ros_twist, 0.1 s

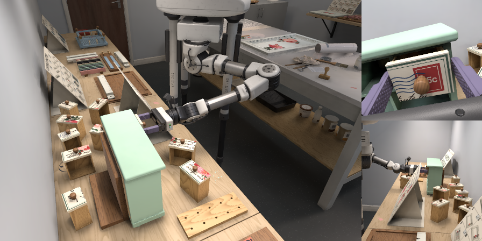R 702 -132 191, 64 -77 1, -77 -64 0, 82. Base. Camera 1406 208 718, -81 -20 -55, -24 97 0

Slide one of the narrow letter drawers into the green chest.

twist: {linear: {x: -0.025, y: 0.030, z: -0.003}, angular: {x: 0.00, y: 0.00, z: 0.00}}
gripper: {position: 0.082}
cmd_vel: {linear: {x: 0.000, y: 0.000}, angular: {z: 0.00}}
